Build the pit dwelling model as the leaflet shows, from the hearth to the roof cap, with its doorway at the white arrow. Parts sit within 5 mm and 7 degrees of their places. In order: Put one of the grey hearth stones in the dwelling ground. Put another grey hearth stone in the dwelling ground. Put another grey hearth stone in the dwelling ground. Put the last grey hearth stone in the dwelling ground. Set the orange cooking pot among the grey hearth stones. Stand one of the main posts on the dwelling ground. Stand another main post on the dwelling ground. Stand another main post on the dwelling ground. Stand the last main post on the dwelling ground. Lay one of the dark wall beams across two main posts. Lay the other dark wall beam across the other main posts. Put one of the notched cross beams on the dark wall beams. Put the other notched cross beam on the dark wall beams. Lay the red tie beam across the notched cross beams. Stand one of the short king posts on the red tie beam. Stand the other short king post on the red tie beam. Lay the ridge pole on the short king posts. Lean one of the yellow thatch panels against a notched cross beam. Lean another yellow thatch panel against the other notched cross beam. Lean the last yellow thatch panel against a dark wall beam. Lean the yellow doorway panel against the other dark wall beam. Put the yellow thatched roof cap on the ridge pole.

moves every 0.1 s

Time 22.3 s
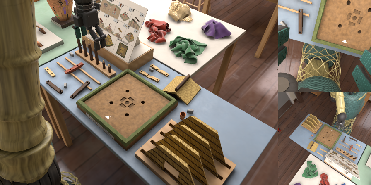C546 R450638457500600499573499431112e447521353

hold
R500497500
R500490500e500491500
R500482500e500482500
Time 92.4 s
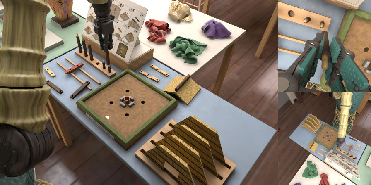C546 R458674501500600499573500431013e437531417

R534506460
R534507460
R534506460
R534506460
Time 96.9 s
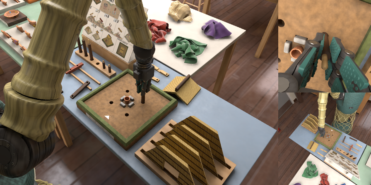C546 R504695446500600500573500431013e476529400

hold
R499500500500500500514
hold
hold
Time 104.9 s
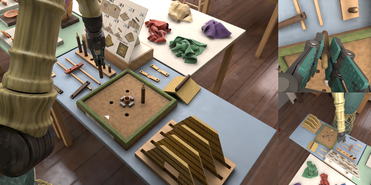C546 R450681482500600500596500528013e455526408

R520495453
R520496453
R520498453
R519503455499500500500
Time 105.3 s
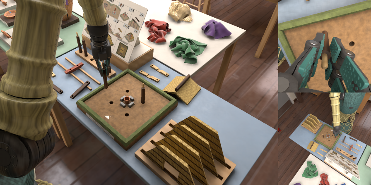C546 R460679459500600500596500528013e460519395

R518508458
R513514469
R507517483
R503512493
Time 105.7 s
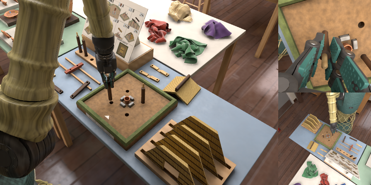C546 R465684445499600500596501528013e464519392

hold
hold
hold
hold
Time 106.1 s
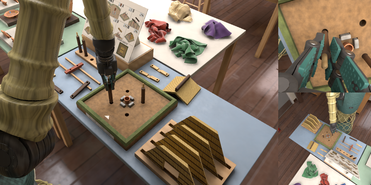C546 R466686444500600499596500528013e464519393

R500503501
R500505500
R500506500
R500505500
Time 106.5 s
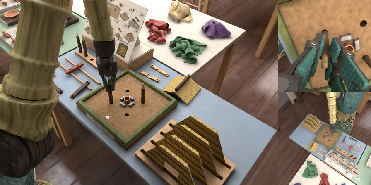C546 R466687445500600499596501528013e464521395

R500505500
R499505500
R499506500
R500506500
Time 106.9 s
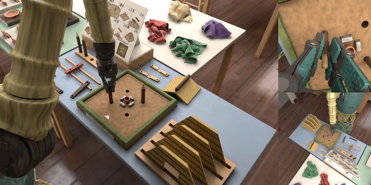C546 R466690445500600499596500528013e464522397

R500505500
R500505499
R499505499
R499505500
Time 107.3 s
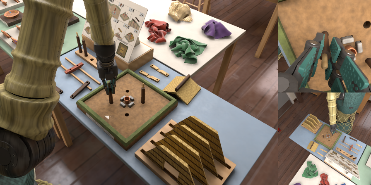C546 R466693444500600500596501528013e464523399

R500505500
R500506500
R500504500
hold
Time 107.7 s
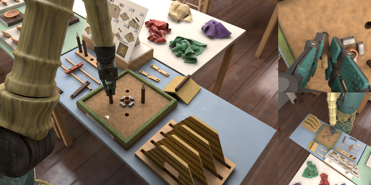C546 R466694445500600499596501528013e464525401

R500500500
hold
hold
hold
hold
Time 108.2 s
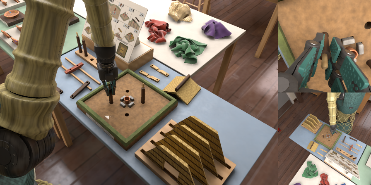C546 R466694445499600499596501528013e464525401

hold
R499500500500500500514
hold
hold
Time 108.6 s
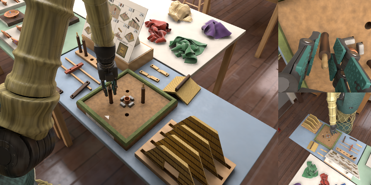C546 R466694445499600499596501528027e464525401

hold
hold
hold
R500484500
R499469501
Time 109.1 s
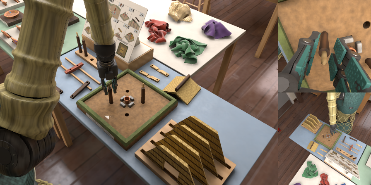C546 R466690445500600499596501528027e464523398

R496461506
R492463515500500500508
R485475530
R479488541499500500500
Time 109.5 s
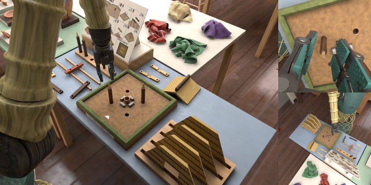C546 R462677451500600500596500528035e462517389

R477495547
R477497547
R477497546
R477498545
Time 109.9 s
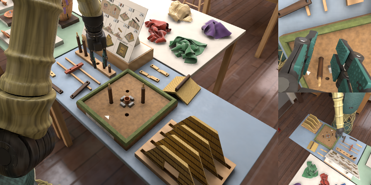C546 R451675474500600499596501528035e455521400

R477499546
R477499547
R477498547
R478498545
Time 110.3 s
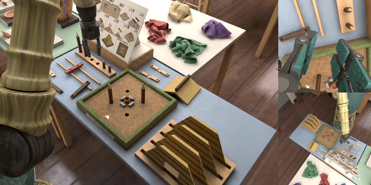C546 R442675495500600498596501528035e449528412

R477498545
R477498546
R477498547
R478499546
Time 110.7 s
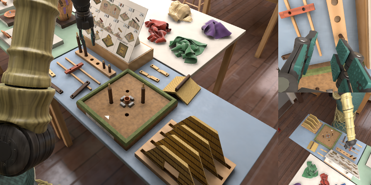C546 R432674515500600498596501528035e442537423

R477499546
R477500546
R477501546
R479503543
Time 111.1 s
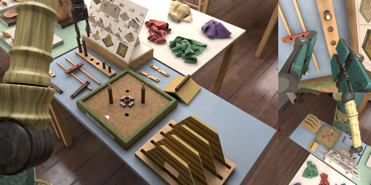C546 R422674535500600498596501528035e436549434

R483507534
R489509523
R495506511
hold
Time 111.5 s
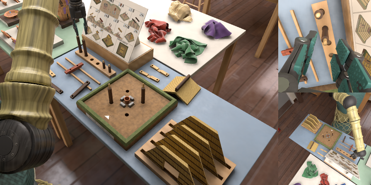C546 R418677544500600499596501528035e432559441

hold
hold
R500509500
R501519500
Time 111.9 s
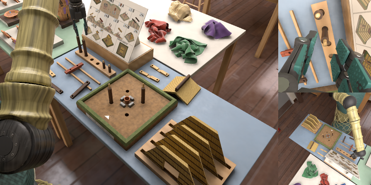C546 R418679544500600499596501528035e432559441

R501523499500500499500
R501522500
R500521500
R499521499
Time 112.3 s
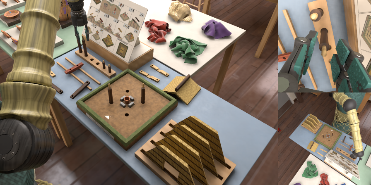C546 R418689543500600499596500528035e431564444

R499518500501500500500
R500514500
R500509499
R500506499
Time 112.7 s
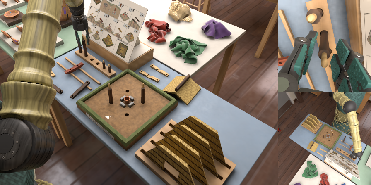C546 R418695543500600500596500528035e431567446

R500503500
hold
hold
R500499500500500500472
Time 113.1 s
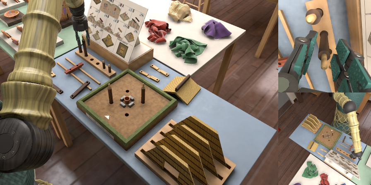C546 R418695543500600500596500528035e431568446

hold
hold
hold
hold
hold
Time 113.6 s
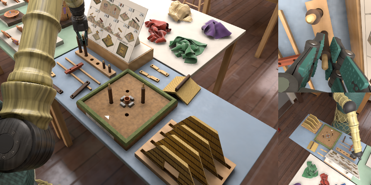C546 R418695543500600500596500528013e431568446

R499491500
R500483498
R507479488
R514482475
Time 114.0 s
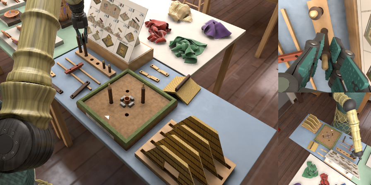C546 R419690541501600500596499528013e432563443

R521485465
R525489457
R526491453
R527492453
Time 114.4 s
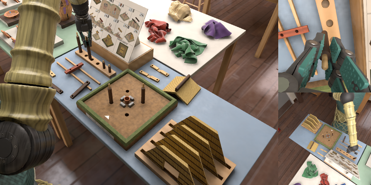C546 R429685524500600501596499528013e439548433

R527493454
R527493454
R527493454
R527493453
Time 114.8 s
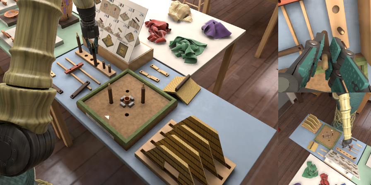C546 R439682506500600501596500528013e446536421

R527493453e522478471
R527493454
R528494454
R527494453
